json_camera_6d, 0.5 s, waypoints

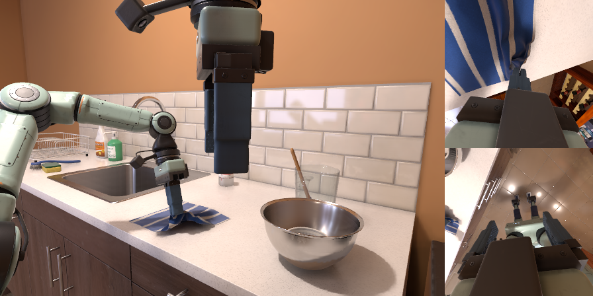R 0 1 281, -1 99 15, 14 15 -98, 94. L -117 158 696, 20 97 -15, 54 -24 -81, 2. Camera 317, 1 -99 -15
{"right": {"position": [0.000, 0.001, 0.281], "rotation": [0.991, -0.012, 0.135, 0.135, 0.151, -0.979], "gripper": 0.094}, "left": {"position": [-0.117, 0.158, 0.696], "rotation": [0.821, -0.078, 0.566, 0.537, -0.235, -0.810], "gripper": 0.002}}

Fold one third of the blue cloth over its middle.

{"right": {"position": [0.001, 0.001, 0.281], "rotation": [0.991, -0.012, 0.135, 0.135, 0.151, -0.979], "gripper": 0.094}, "left": {"position": [-0.146, 0.170, 0.736], "rotation": [0.877, -0.064, 0.476, 0.361, -0.567, -0.741], "gripper": 0.000}}
